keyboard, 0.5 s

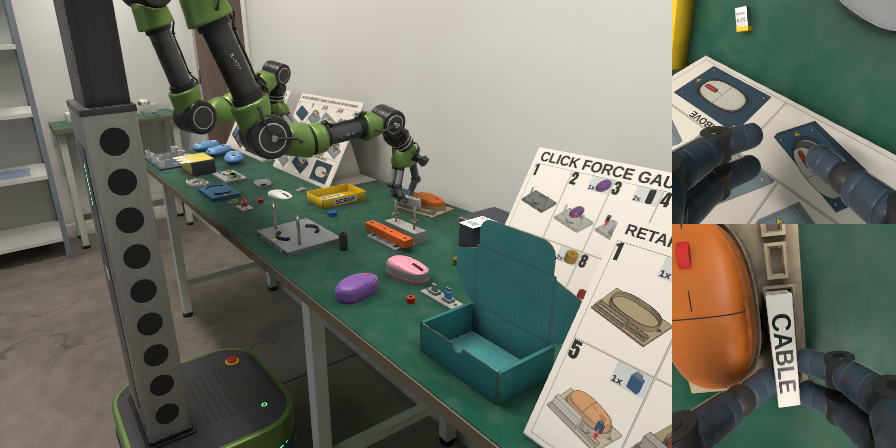R 176 467 1461, 0 100 0, -76 0 -65, 10, tips 0 -12 144, 12 15 146, -12 15 146. L -175 373 1841, 35 88 -33, -63 48 61, 28, tips 0 23 145, 12 -22 146, -12 -22 146. Base. Camera 505, -2 35 94, 100 5 0

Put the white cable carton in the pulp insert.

R> a1 f1 x10
